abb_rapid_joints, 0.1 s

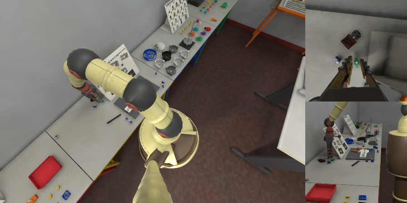R joints -12 37 34 73 -7 35 8, 659 113 51, 1 -7 -100, 16 -98 7, 26. Torso joints 255. Camera 18 148 973, 26 -32 -91, -77 -64 1
MoveAbsJ [-11.9,37.3,34.4,73.1,-6.9,35.3,8.1], vmax, fine, tool0;
g_MoveTo 26.3;
Set_torso [255.0];

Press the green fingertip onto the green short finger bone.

MoveAbsJ [-11.8,37.2,34.4,73.1,-6.9,35.3,8.0], vmax, fine, tool0;
